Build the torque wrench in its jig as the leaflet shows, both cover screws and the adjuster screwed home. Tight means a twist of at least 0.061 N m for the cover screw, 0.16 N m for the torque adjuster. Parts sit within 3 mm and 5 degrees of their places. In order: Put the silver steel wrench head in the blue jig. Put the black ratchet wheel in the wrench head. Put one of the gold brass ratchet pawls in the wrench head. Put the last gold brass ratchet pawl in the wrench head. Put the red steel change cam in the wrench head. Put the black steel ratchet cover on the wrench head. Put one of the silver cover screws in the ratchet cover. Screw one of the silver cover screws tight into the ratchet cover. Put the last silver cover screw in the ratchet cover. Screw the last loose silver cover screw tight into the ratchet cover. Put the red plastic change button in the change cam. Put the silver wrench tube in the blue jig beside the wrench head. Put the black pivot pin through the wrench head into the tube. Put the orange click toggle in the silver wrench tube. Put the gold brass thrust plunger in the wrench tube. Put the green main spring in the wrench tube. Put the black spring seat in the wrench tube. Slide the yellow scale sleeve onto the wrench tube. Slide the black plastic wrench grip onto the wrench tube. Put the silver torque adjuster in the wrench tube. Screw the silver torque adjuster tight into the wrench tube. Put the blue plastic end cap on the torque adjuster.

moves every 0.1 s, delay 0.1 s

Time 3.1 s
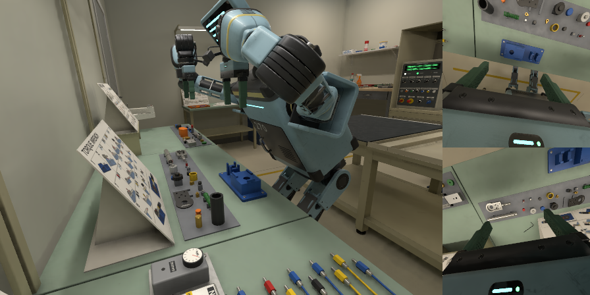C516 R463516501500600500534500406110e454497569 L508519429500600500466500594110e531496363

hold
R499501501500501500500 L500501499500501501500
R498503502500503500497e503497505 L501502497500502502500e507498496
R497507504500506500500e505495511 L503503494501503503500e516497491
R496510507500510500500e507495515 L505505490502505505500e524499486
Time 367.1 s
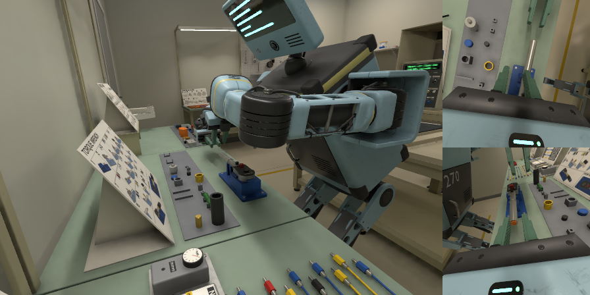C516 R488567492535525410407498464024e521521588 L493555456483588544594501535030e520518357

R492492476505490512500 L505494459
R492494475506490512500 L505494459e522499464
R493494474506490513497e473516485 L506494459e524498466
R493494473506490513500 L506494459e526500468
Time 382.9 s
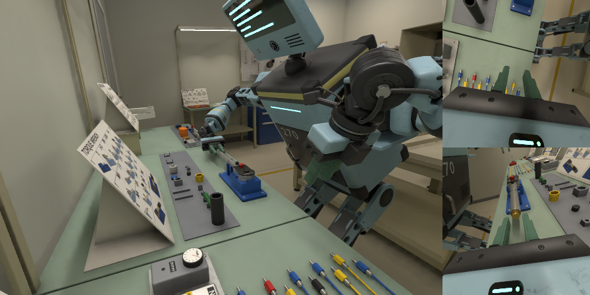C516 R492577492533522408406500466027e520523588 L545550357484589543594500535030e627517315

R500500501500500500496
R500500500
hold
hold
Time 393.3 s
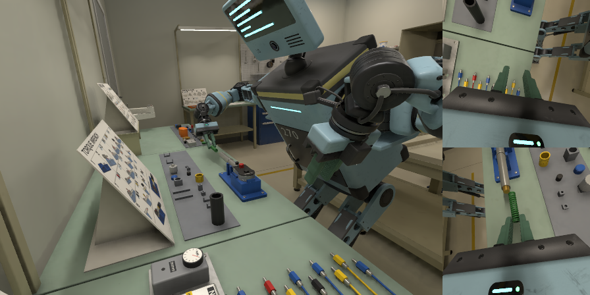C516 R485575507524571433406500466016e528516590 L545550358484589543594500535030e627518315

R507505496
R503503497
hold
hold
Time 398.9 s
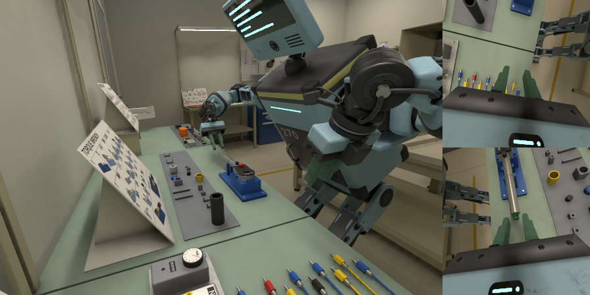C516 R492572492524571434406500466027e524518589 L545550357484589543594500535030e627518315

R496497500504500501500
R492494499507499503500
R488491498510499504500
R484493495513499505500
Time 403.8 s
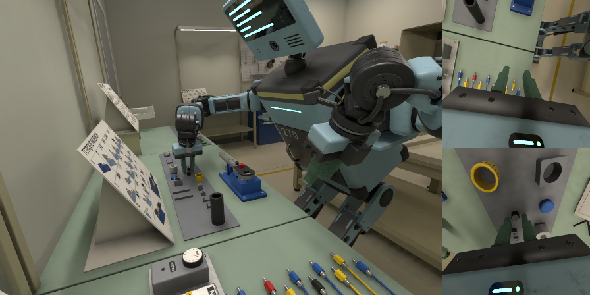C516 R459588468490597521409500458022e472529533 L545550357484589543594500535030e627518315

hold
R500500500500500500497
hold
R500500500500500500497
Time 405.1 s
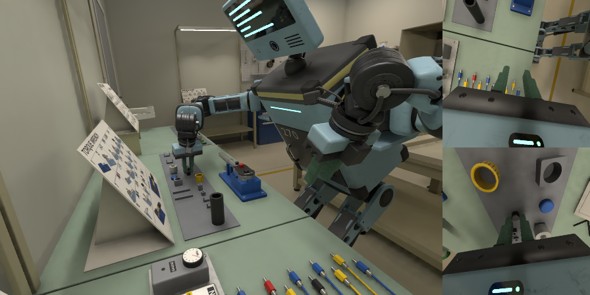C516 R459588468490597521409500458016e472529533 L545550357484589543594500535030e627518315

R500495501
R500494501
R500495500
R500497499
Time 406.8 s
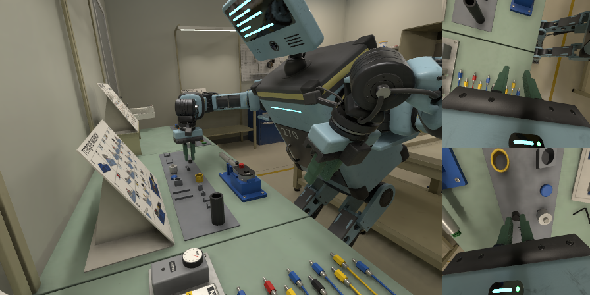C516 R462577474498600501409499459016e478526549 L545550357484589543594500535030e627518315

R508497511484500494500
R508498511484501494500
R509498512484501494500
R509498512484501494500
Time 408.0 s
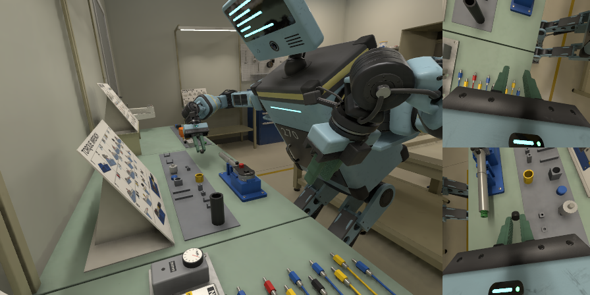C516 R473573490524572435407498463016e511526583 L545550357484589543594500535030e627518315

R513500510484500494500
R514502508484500494500
R514504506484500494500
R515505505484500494500
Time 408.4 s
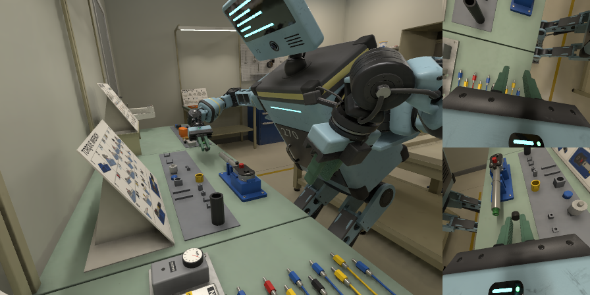C516 R478573495530551419407499464016e518523587 L545550357484589543594500535030e627518315

R515504503484501494500
R515504502485501494500
R515506501490500496500
R515508500495500498500
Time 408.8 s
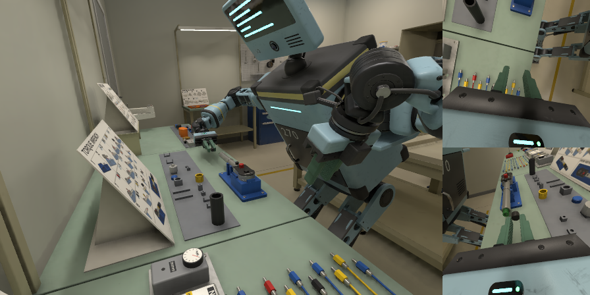C516 R485575497533527410406500466016e520523588 L545550357484589543594500535030e627518315

R513508497498500499500
R510506495
R507504495
R504503497
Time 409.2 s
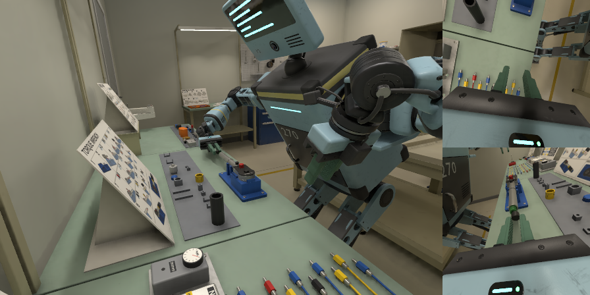C516 R490578496533522408406500466016e521523588 L545550357484589543594500535030e627518315

hold
hold
hold
R501499499
R501499497
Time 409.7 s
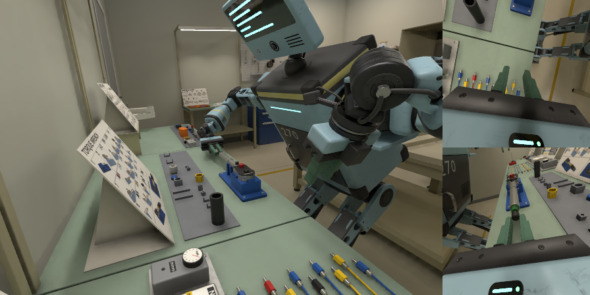C516 R491579495533523408406500466016e521523588 L545550357484589543594500535030e627518315

R501500496
R501500496
R502500496
R502500496
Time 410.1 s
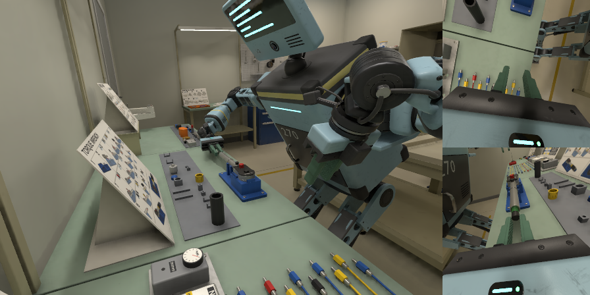C516 R492578493533523408406500466016e521524588 L545550357484589543594500535030e627518315

R501500495
R501500495
R501500495
R502500495
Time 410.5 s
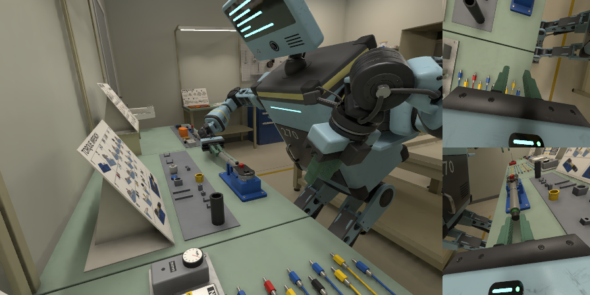C516 R492578492533523408406500466016e520524588 L545550357484589543594500535030e627518315

R502500496
R501500496
R502500496
R502500496
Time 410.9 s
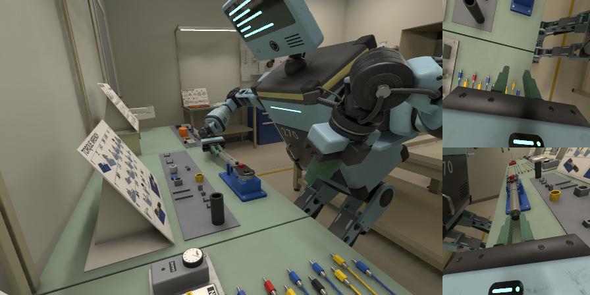C516 R493579490533523408406500466016e520525587 L545550357484589543594500535030e627518315

R502500496
R502500496
R501500497
R501500498
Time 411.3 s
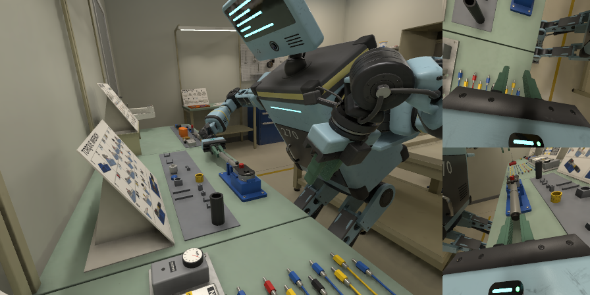C516 R494578488533523408406500466016e519525587 L545550357484589543594500535030e627518315

hold
hold
R501500498500500500504
hold
hold
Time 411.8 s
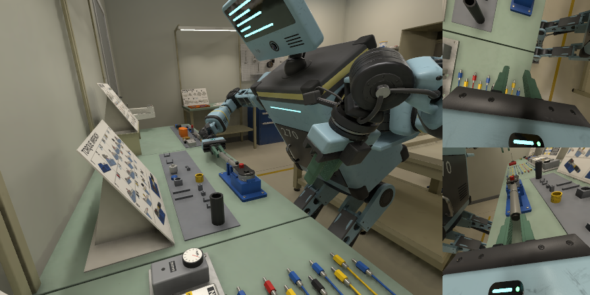C516 R494578488533523408406500466020e519525587 L545550358484589543594500535030e627518315

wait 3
R500500500500500500505
R500500501500500500504
R499500503
R498500505
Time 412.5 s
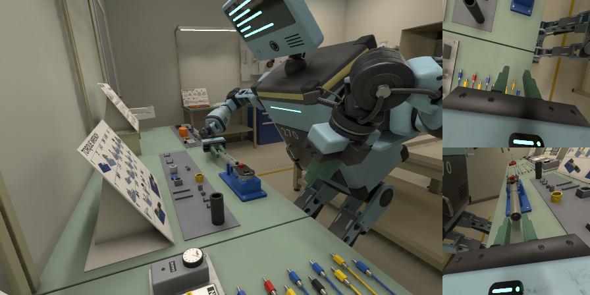C516 R494578488533522408406500466024e519525587 L545550357484589543594500535030e627518315

R497500505
R498500504
R498500502503500501500
R498501501506500502503
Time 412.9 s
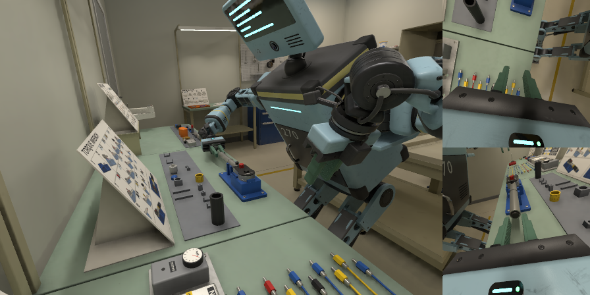C516 R493578490533523408406500466024e520525587 L545550357484589543594500535030e627518315

R497501500510499503500
R496500500513499504504
R495500500514500505500
R495500500515501505504
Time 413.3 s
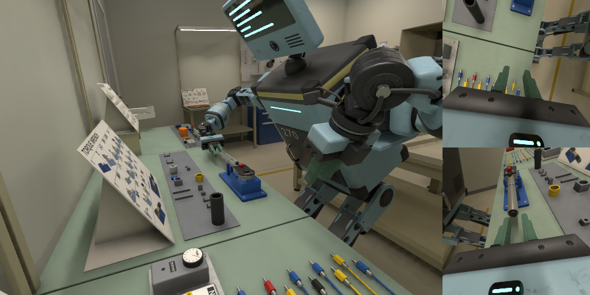C516 R492579490532537413406500465025e521523588 L545550357484589543594500535030e627518315

R495500499515500505500
R494500499515500505500
R494500499514500504500
R496500499513500504500
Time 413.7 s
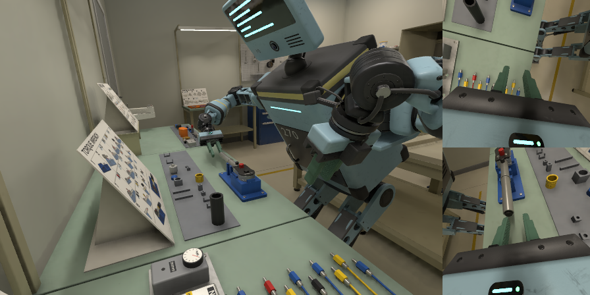C516 R489579490528558423406500466029e521522588 L545550357484589543594500535030e627518315

R497500500510500503504
R498500500506500502500
R499500498503500501497
R501500497
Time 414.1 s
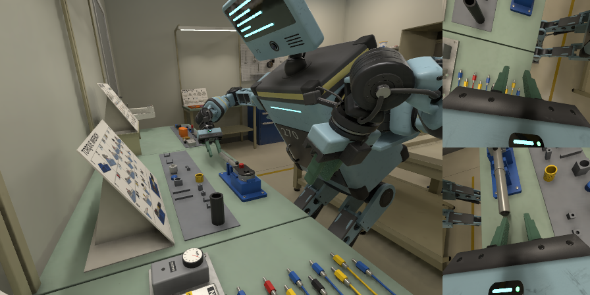C516 R488579489524570433406500466033e519522587 L545550357484589543594500535030e627518315

R502500497
R502500497
R502500496
R501500496
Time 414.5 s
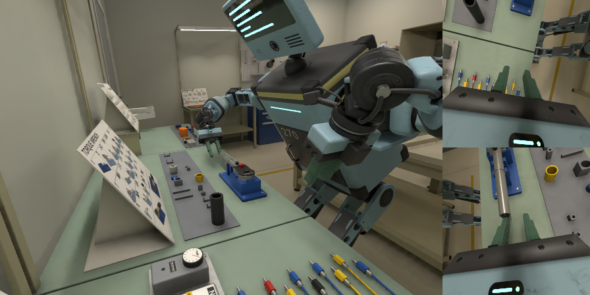C516 R489579488524571434406500466030e518523587 L545550357484589543594500535030e627518315

hold
hold
hold
hold
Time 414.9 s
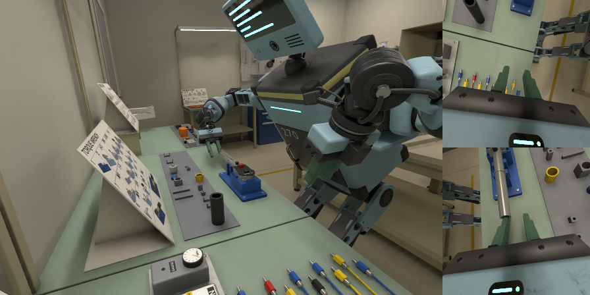C516 R489579487524571434406500466030e517523586 L545550357484589543594500535030e627518315

R501500499
R501501498
R501501497
R501500496
R501500496
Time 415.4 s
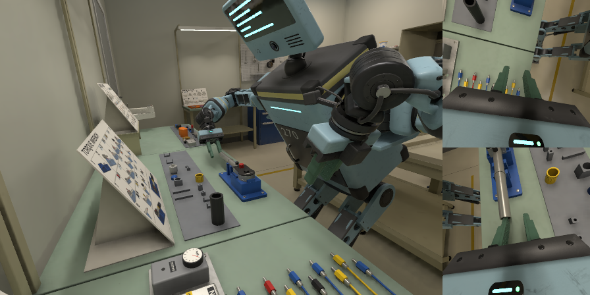C516 R489579486524571434406500466030e517524586 L545550357484589543594500535030e627518315

hold
R500500499
R500500499
hold
hold
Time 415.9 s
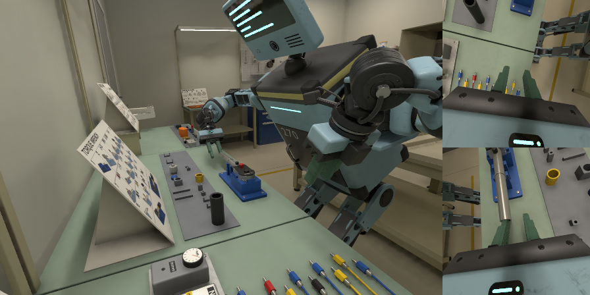C516 R489579485524571434406500466030e516524586 L545550357484589543594500535030e627518315

R500500501
R499500503500500500504
R498501505
R497500507
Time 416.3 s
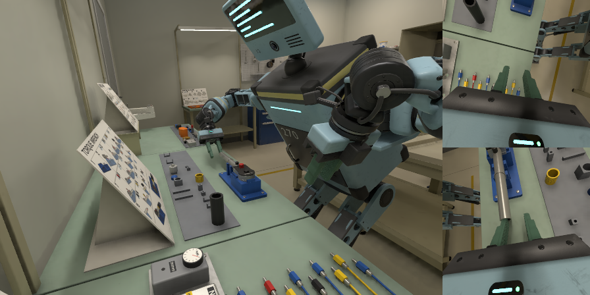C516 R489579486524571434406500466034e516524586 L545550357484589543594500535030e627518315

R496498508
R496497508
R497498505
R499499501
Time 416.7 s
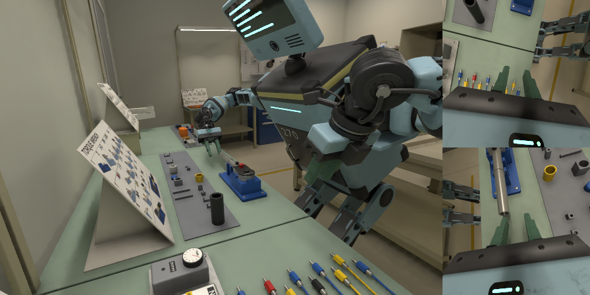C516 R487578489524571434406500466034e518523587 L545550357484589543594500535030e627518315

hold
hold
R499499500502500501500
R497497501504500502500
R494493501507500503500
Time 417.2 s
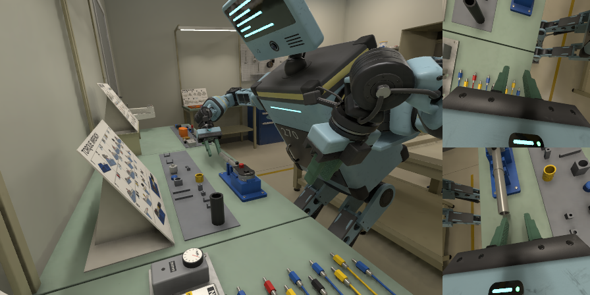C516 R487578489524572435406500466034e518523587 L545550357484589543594500535030e627518315

R492490501510499504505
R490489500513499505500
R489489497516499506503
R489491492516499506500
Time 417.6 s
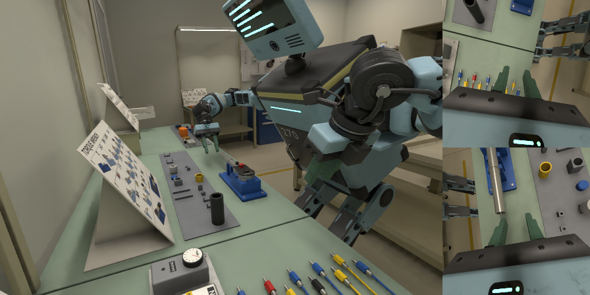C516 R484574490519582446406499465039e514524585 L545550357484589543594500535030e627518315

R490494488516499506500
R492497486516499506500
R494500485516499506503
R495502484516499506500
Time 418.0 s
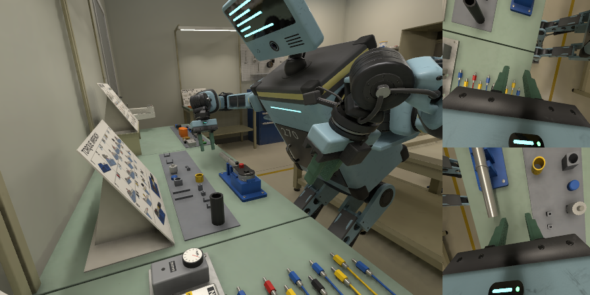C516 R480571485511594468407498463037e499530574 L545550357484589543594500535030e627518315

R495502483516499506504e464504463
R495502483516499506500
R496502484516499506505
R496502484516499506500e473495458
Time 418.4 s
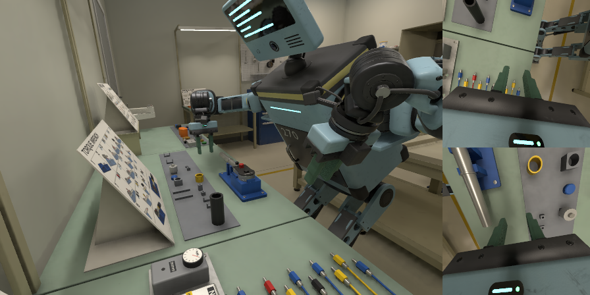C516 R478572477501600491408498461041e484533557 L545550357484589543594500535030e627518315

R495501484516499506500e475487458
R495501484516499507500e478483457
R495501484516498507500e482481457
R495500484515498506500e486480456
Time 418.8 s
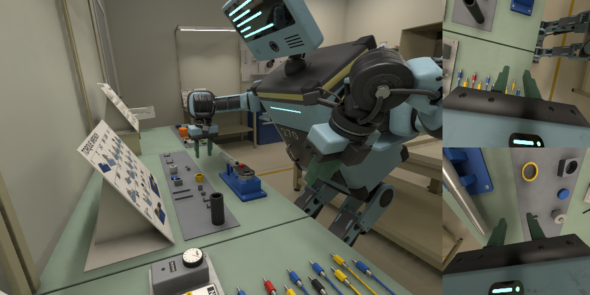C516 R476573470491598516409498459042e474528538 L545550357484589543594500535030e627518315

R496501484515499506500e488480457
R496501485516499506500e491480455
R497501485516499506500e495481454
R497501484515499506500e499482453
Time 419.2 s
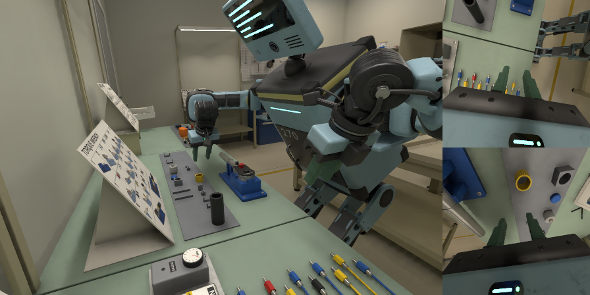C516 R474573463480590538410499457042e469520518 L545550357484589543594500535030e627518315

R497503484515499506500e502484452
R497505485515499506500e504488454
R498507486514499506500e507491455
R499508486509499504500e507491466 Le500501500
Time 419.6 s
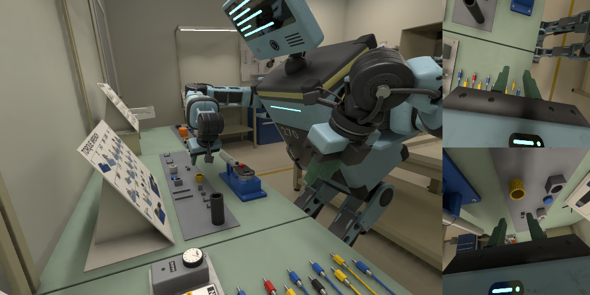C516 R473575456471576558410500455042e471513497 L545550357484589543594500535030e627518315

R500508488e506491477
R500507492e504493487
R500503495e503493493
R500502497e501497496
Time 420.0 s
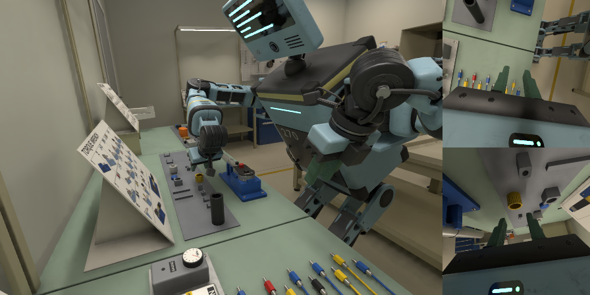C516 R473578451468570563411500455042e474509486 L545550357484589543594500535030e627518315

Re500499499
hold
hold
R500501500
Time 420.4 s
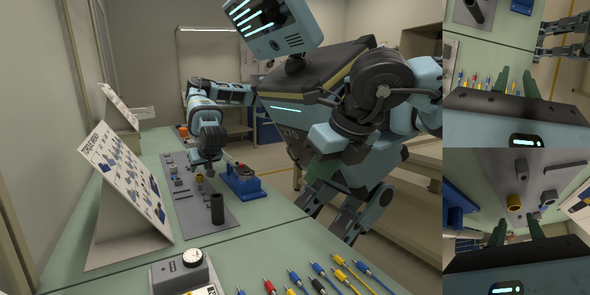C516 R473578450468571563411500455042e474508484 L545550357484589543594500535030e627517315

R500503500500500500503e502495497
R500505501e503493495
R499506501500500500496e502495496 Le500501500
R499508501e502496496
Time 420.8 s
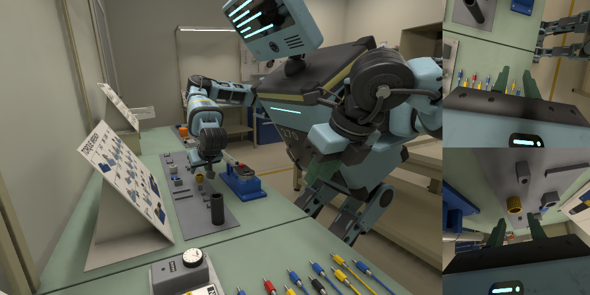C516 R473580451468570563411500455045e475507483 L545551357484589543594500535030e627518315

R499509500499500500494e502498495
R500511501e500503498
R500509501500500500500
R499509500
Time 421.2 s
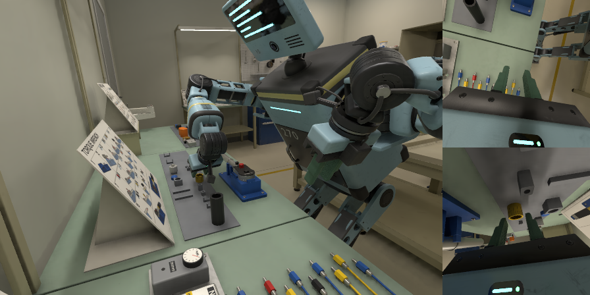C516 R472584451468571563411500455039e476506482 L545550357484589543594500535030e627518315

R499509500
R499506500500500500503
R500504500
hold
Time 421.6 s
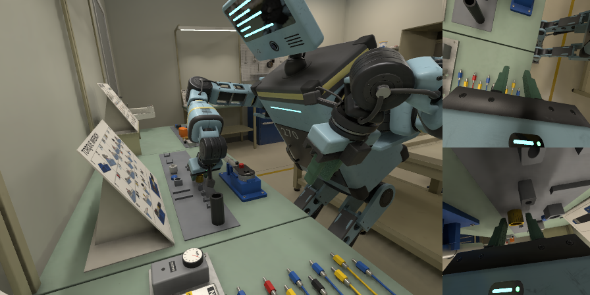C516 R472587451468571563411500455042e476509481 L545550357484589543594500535030e627518315

R500500500500500500496
hold
hold
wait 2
R500500500500500500462
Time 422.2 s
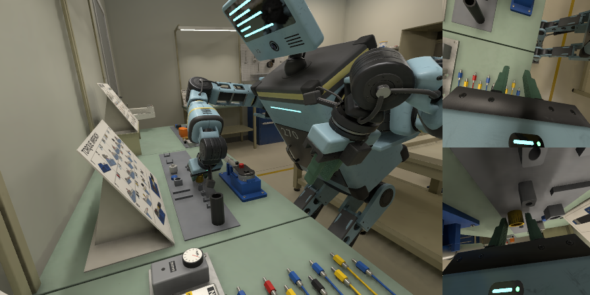C516 R472587451468571563411500455038e476509481 L545550357484589543594500535030e627518315

hold
hold
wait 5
R500498500
R501495500
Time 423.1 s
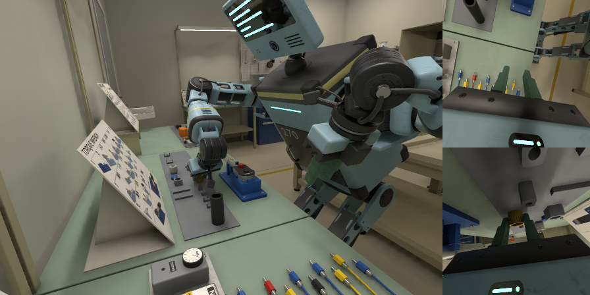C516 R472587451468571563411500455030e476509481 L545550357484589543594500535030e627518315

R500490501
R500485502499500500500
R500482502495500498500
R500483504491501496500
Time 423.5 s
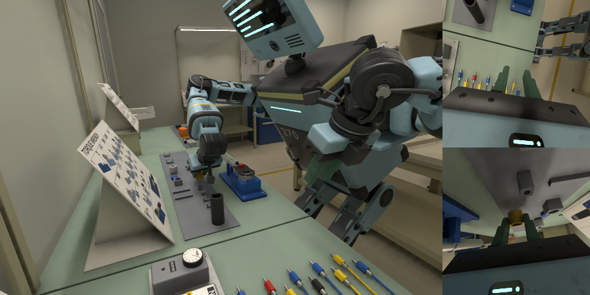C516 R472583451468571563411500455030e476506483 L545550357484589543594500535030e627518315

R500485508488501495500
R501489511486501494500
R501492514484501494500
R501495517484501494500
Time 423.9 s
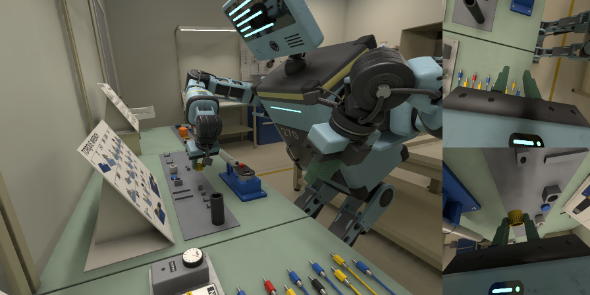C516 R472577455475583549410499456030e473501497 L545550357484589543594500535030e627518315

R501497518485501494500
R501498518485501494500
R500498517485501494500
R500498518485502494500e511505550
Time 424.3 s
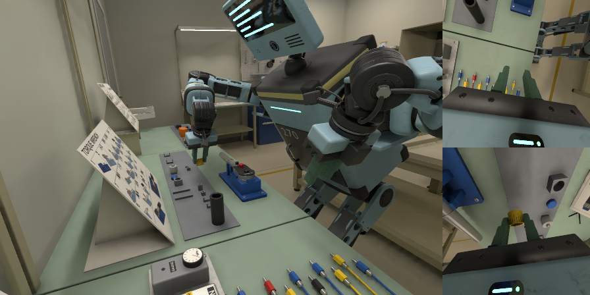C516 R472575462484595528410498457030e472501520 L545550357484589544594500535030e627518315

R500497518485501494500e514507550
R500496518485501494500e517510549
R500497517485501493500e520512548
R501497516485501493500e522514544
